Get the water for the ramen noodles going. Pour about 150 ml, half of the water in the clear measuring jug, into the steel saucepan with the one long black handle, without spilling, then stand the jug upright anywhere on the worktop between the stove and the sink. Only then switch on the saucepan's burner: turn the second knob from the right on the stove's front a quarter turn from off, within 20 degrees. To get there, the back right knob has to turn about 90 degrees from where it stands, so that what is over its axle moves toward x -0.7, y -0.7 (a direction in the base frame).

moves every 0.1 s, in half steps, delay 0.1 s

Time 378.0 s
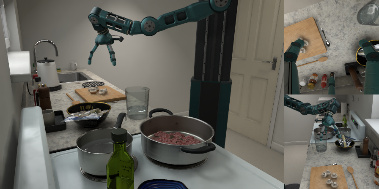C515 R447532547500600500469500405148t500416653i573542653m427542653e506487530

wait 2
R500500500500498500500
R500500500500496500500
R500502500500492500500
R503502499500488500500
R503502499500486500500
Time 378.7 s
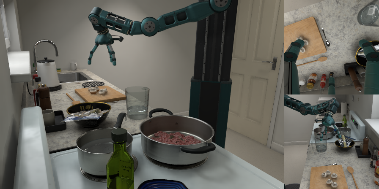C515 R447533547500600500472500404148t500416653i573542653m427542653e507488530

R501502498500484500500
R501504498500482500500
R505504496500478500500
R509504491500476500500
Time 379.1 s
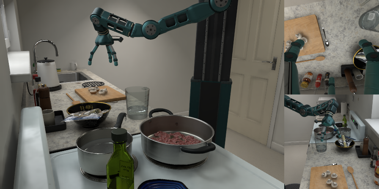C515 R447533547500600500482500402148t500416653i573542653m427542653e508492529

R513506489500474500500
R515506485500472500500
R518506483500470500500
R522506480500468500500
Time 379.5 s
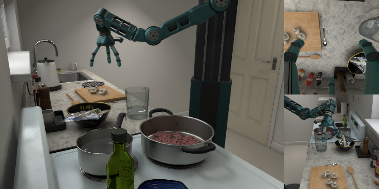C515 R449534545500600500502500400148t500416653i573542653m427542653e512499528

R526506477500468500500
R528506474500466500500
R529506470500466500500
R532506470500466500500
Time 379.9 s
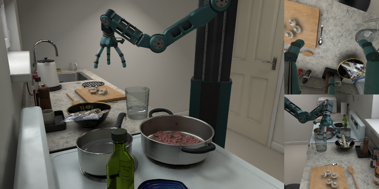C515 R454535540500600500525500403148t500416653i573542653m427542653e517508526

R533506468500466500500
R534506466500466500500
R537506465500466500500
R538506463498468499500
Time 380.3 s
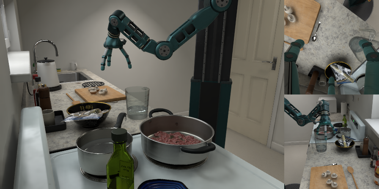C515 R461537534500600500548500412148t500416653i573542653m427542653e524516523

R538506463499468497500
R538506463501470498500
R539506462500472500500
R539506462498474499500
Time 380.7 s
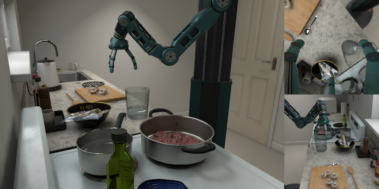C515 R469538526500600500567500426148t500416653i573542653m427542653e531523520

R536506462498474499500
R535504464500476500500
R534504466500480500500
R535504469500484500500
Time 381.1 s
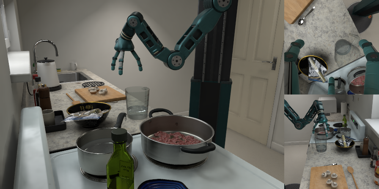C515 R477539519500600500580500439148t500416653i573542653m427542653e537528518

R532504470499486497500
R529502470498488499500
R526500473500492500500
R525500475500494500500
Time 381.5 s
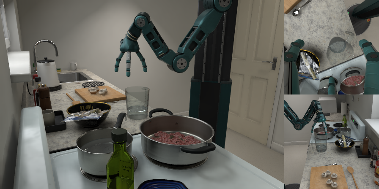C515 R483540512500600500586500448148t500416653i573542653m427542653e542530516

R523500478
R521500482
R516500486
R513500489
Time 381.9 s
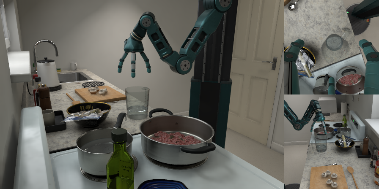C515 R488540508500600500587500450148t500416653i573542653m427542653e545532514

R509500491
R506500494
hold
R501500498
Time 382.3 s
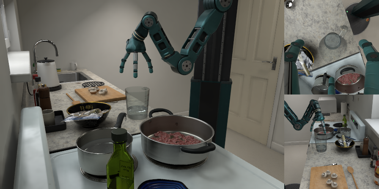C515 R490540506500600500587500450148t500416653i573542653m427542653e546532513

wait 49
R500500500500502500500
R499502497497504501500
R498506495496506503500
R498508495494510503500
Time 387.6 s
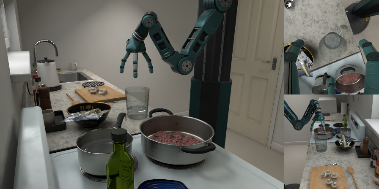C515 R490540506500600499586500449148t500416653i573542653m427542653e546532513

R498508492493512505500
R498510492492514507500
R497512489489518508500
R495514488486520509500
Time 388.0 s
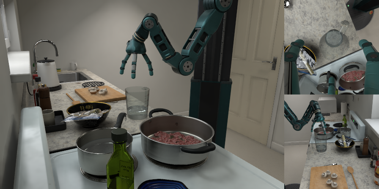C515 R490542504496600495582500442148t500416653i573542653m427542653e547533513

R493514487485522510500
R491516486484526512500
R491516486483528511500
R490516488482530513500
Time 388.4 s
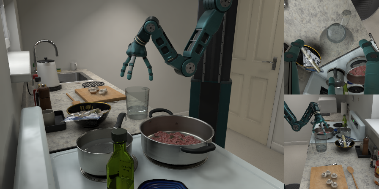C515 R488544501489598487573499432148t500416653i573542653m427542653e551535514

R488514489481532515500
R485514490480534516500
R484514492477536517500
R485514494476538519500
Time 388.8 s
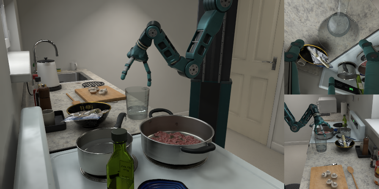C515 R485548498473594477554494416148t500416653i573542653m427542653e555537516

R484512496475538521500
R483510498473540522500
R483508502473542522500
R485508508472544523500
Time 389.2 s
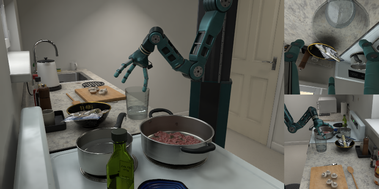C515 R481550497454584471531484406148t500416653i573542653m427542653e561540518

R484506512471546525500
R486502518471546525500
R489500521470546527500
R491498525467548528500
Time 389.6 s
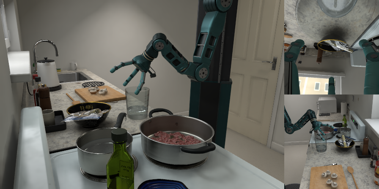C515 R478551499434570472507469405148t500416653i573542652m427542653e568542520

R493494530464548529500
R492486532462548529500
R491480534459550530500
R489474533454550530500
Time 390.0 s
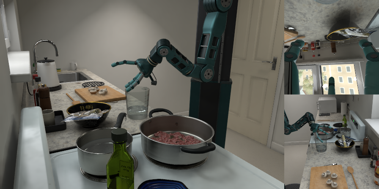C515 R475549506413547486483443419148t500416653i573542652m427542653e575544523

R488468532450552530500
R487464534446552530500
R487464534442552528500
R490466536440552527500
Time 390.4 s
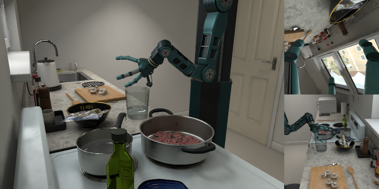C515 R472542513404526507474416453148t500416653i573542652m427542653e576544524

R495470536441554525500
R500478534440554523500
R505486532440552520500
R510492532440552520500
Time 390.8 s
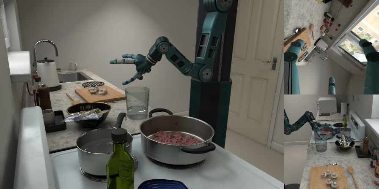C515 R471536521408518535482402502148t500416653i573542652m427542653e572543523

R514498528440552518500
R516504522442552515500
R518510517442550512500
R521514511442548510500
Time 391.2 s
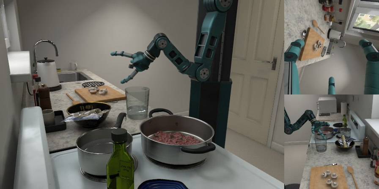C515 R474535527423528557503411546148t500416653i573542652m427542653e569542522

R522516505445548509500
R522518498447546506500
R524520490448544504500
R524518485449544502500
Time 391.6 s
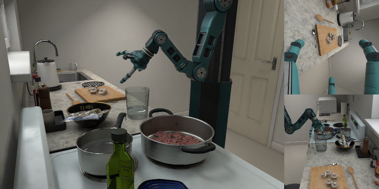C515 R479539529442549565528437572148t500416653i573542652m427542653e565541521

R522516480450542500500
R519516476452538501500
R519514474454536501500
R518512471458536498500
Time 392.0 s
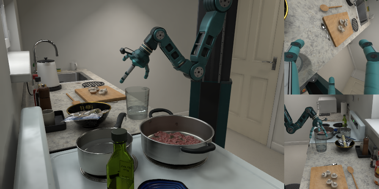C515 R484543525460571558551464578148t500416653i573542652m427542653e562541520

R516508470459534496500
R515506467461530497500
R512504468463528496500
R512502468468526496500
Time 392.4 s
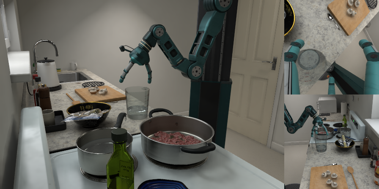C515 R487546518474587543569486571148t500416653i573542652m427542653e560540520

R512502470471524496500
R509500471472522497500
R507498474475518496500
R506496476477516497500
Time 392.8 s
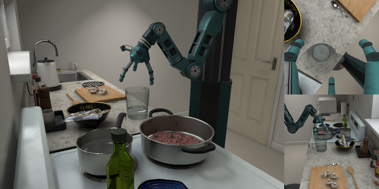C515 R490547511483595527580498560148t500416653i573542652m427542653e558539520

R506496480480514496500
R505498482484512496500
R503498486488510498500
R502498488489508499500
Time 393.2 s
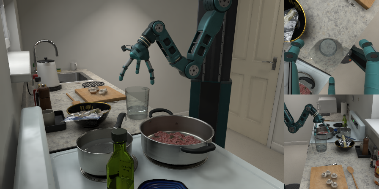C515 R491546506488598514586503551148t500416653i573542652m427542653e556538520

R502498492492506498500
hold
R501500498
hold
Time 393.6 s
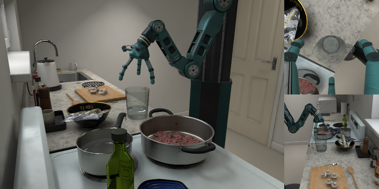C515 R492546504489599509588505547148t500416653i573542652m427542653e556538520

hold
R500502500
R500504500t500501500i499499500m501499500
R500510500i499500500m501500500
R500516500
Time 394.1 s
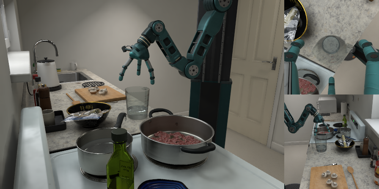C515 R492546504490599509588505547148t500416653i572542653m428542653e556538520

R502522501
R502524501
R500528500t500504501i495497502m505497502
R501532498t500502500i498499500m501499500
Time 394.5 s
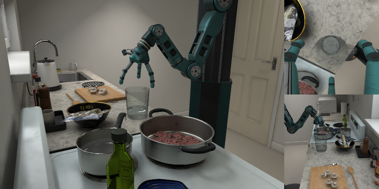C515 R492551504490599509588505547148t500417653i572542653m428541653e559540521

R501532498t500504501i495497502m505497502
R500532500t500500499i501500499m499500499
R500532500t500503501i496498501m504498501
R502532501t500499499i501501498m498501498
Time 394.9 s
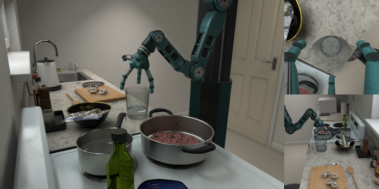C515 R492558504490599509588505547142t500421653i568539654m432539654e563541522

R503530499t500502500i498499500m502499500
R500528500t500506501i493496502m507496502
R500524500t500500499i501501499m499500499
R500518500t500498499
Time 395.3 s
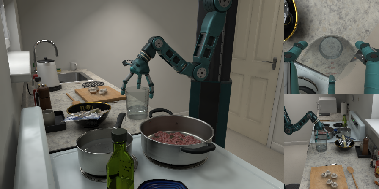C515 R492564504490599509588505547132t500425654i564537654m436537654e567542523

R500512500i504502498m496502498
R500508500
hold
hold
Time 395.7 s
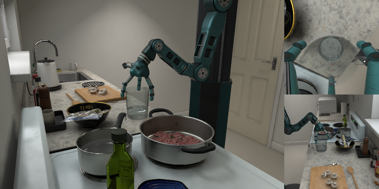C515 R492566504490599509588505547140t500422652i568539652m432539652e569542524

Rt500505500i497498500m503498500
Rt500510500i492496500m507496500
Rt500512500i489494500m511494500
Rt500509500i490494500m510494500
Rt500505500i490494500m510494500
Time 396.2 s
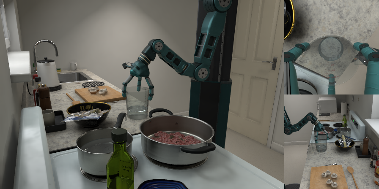C515 R492566504490599509588505547119t500432652i558534652m441534652e569543524

Rt500496501i496498501m503498501
Rt500510502i481489500m518489500
Rt500526501i465480496m534480496
Rt500534499i458475492m542476492
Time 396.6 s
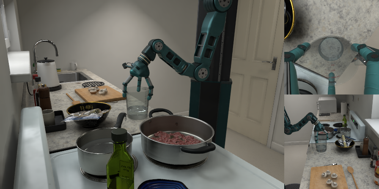C515 R492566504490599509588505547113t500433653i555532653m445532653e569542524

Rm542475492
Rt500529499i458475491
Ri458475491
Ri458475491
